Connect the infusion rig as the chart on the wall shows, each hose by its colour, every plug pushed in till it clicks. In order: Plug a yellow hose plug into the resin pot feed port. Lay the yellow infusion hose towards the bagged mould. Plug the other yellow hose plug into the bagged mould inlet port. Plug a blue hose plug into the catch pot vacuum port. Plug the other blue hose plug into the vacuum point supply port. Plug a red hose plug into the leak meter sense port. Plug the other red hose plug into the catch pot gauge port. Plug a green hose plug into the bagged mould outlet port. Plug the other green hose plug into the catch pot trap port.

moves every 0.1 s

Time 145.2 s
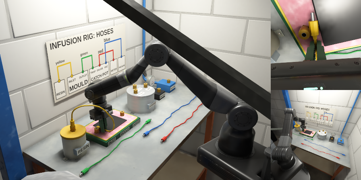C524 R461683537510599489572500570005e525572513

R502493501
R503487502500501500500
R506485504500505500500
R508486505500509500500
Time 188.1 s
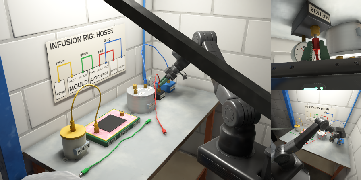C524 R541670660430571492511500401017e590578585

R500511499
R500512499
R500512499
R500514499
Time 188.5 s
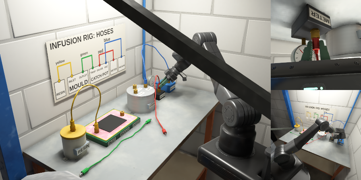C524 R541673660429570492511500401017e590580586

hold
R500509499
R500503499
R500498499
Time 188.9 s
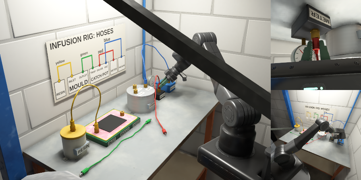C524 R541673660429570492511500401017e590580586

R500496498
R500496498501500499500
hold
hold
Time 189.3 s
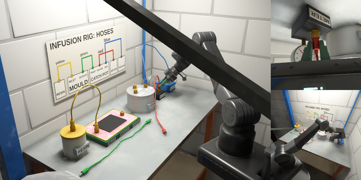C524 R541673659431572492511500401017e590579585

R500498498
hold
hold
hold
R500498498500500500518
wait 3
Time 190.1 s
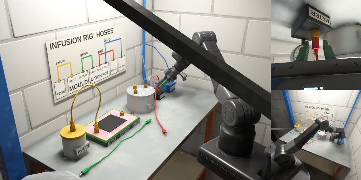C524 R541673659430571493511501401035e590578585

R506499500
R520494501
R528490497500504496500
R522491484500512488500
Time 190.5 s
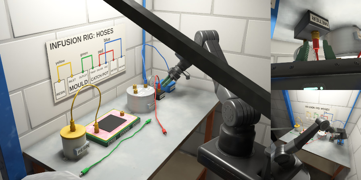C524 R548671660432573494509500400035e593576584

R511495471500518481500
R502498465499519479500
R498501464498519480500
R496502463497518481500
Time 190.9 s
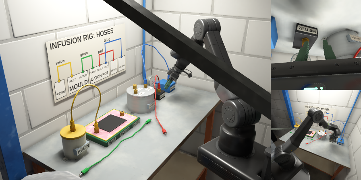C524 R550670646455589508481500402035e587559569

R495502460496516483500
R494503459495516484500
R494504457494516484500
R493504455493515485500
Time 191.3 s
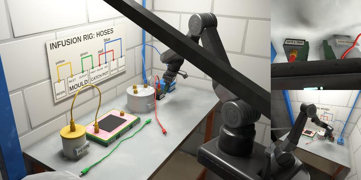C524 R548671629480598509458500409035e578552557

R494504453492515485500
R494504450491516485500
R493504447490517486500
R493504445489517487500
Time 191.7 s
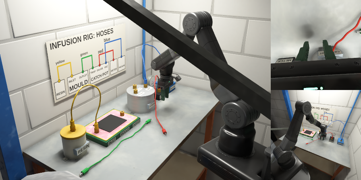C524 R545673608502600498438500422035e570550549

R494505444487518487500
R494505444485519487500
R494505444484519487500
R494504445483519488500
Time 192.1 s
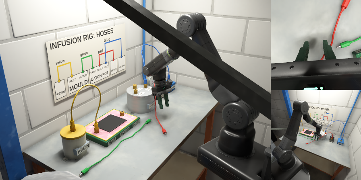C524 R542676584518595476419501442035e563551544

R495504446481520490500
R495504449479522491500
R495505454479521493500
R496507460481519495500
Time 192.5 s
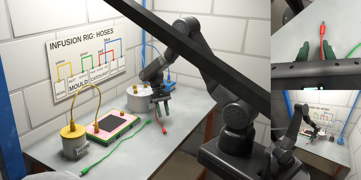C524 R540678562519581445405501469035e558556546

R497509468485515497500
R498512478490509499500
R499513487495504500500
R500508494
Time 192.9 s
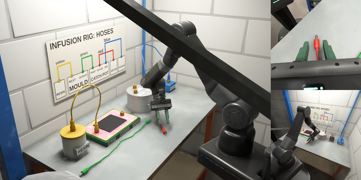C524 R539683552513571431401501483035e555561550

hold
hold
hold
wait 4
R501507497
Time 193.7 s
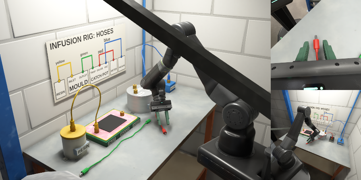C524 R539683552512571430401500483035e554561551

R502515493500501501500
R502517493
R502514496
R501511498
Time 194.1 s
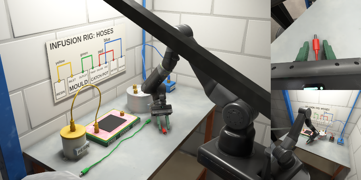C524 R539690550511571430401500484035e552565553

R501507499
R501503499
hold
hold
R501499500500500500465
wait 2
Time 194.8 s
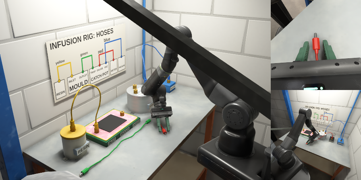C524 R539692550511571430401500484035e551566553

R500500499
hold
hold
hold
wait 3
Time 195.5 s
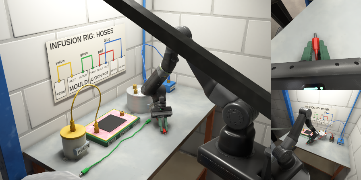C524 R539692549511571430401500484017e551567553

R502486500
R505471500501501500500
R512459501503502501500
R519455502505504501500
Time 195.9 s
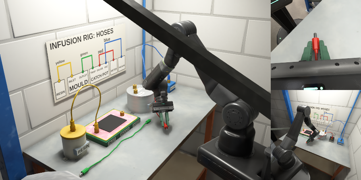C524 R541682550510572432401499486017e557558549

R524454503508506501500
R527456504510507501500
R528459506512509501500
R527461507514510500500
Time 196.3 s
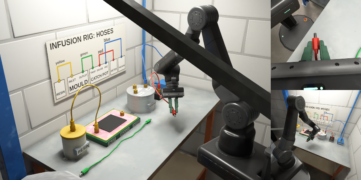C524 R552663552501582442400499497017e577540536

R527461508515510499500
R526461510516511499500
R525461513516511498500
R523461517516511498500
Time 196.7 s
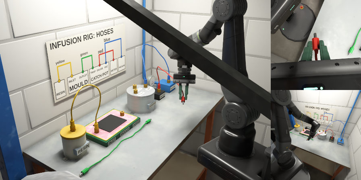C524 R564646557494593464401499513017e596528516

R517461522516511497500
R510462527515512496500
R499467532515512495500
R489473536515511495500
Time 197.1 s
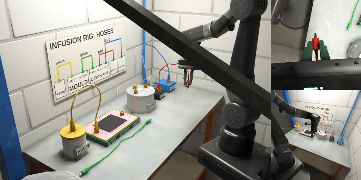C524 R568630568495599487405499530017e606526503

R480480537515511495500
R474486536515511494500
R470490535515511493500
R468494534515511493500
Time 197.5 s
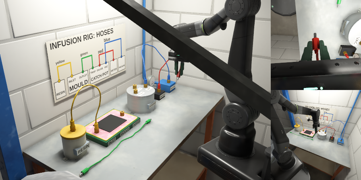C524 R558623584504600509411500545017e600527508

R467497533514511493500
R466499532514511492500
R465502531514511491500
R464504530513510491500
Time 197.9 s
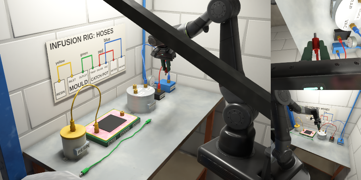C524 R543622598520594527420500560017e585531517

R464506530512510491500
R465507529512511490500
R465509528512511489500
R464510527511510490500
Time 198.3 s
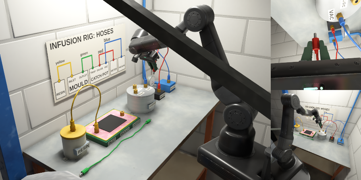C524 R527625611539584538431499572017e565543529

R464513527509509491500
R465516527508507491500
R465520526506505493500
R466523524504504496500
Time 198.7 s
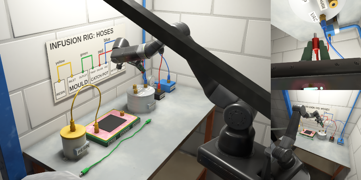C524 R511632623554574542439499580017e544563540

R473526520502502498500
R480527515
R489524509
R495519504
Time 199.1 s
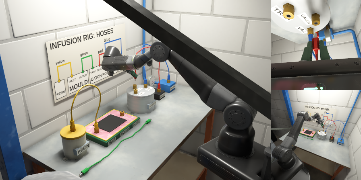C524 R501644630556572542441499581017e534579547

R499510501
hold
hold
hold
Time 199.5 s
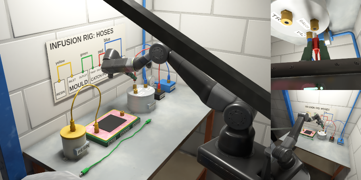C524 R500646630556572542441499581017e534581547

hold
hold
R502499500
hold
hold
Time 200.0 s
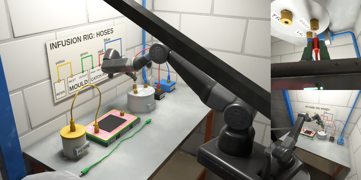C524 R500646630556572542441499581017e534581547

hold
R501502499500500499500
R501504499501500499500
R501506499
R501505499
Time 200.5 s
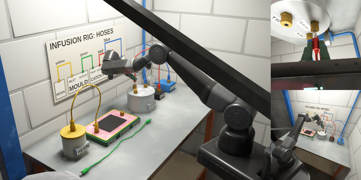C524 R500648630556571542441499581017e533582547

R501506500
R501506500
R502507500
R502508500
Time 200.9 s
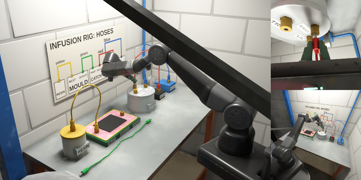C524 R500651630556571543441499581017e533583547

R502510500
R502513500
R502512500
R502513500
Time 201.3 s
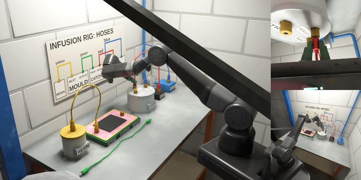C524 R500653630557570543441498580017e532584548

R502512500
R502508500
R502503500
R502497500
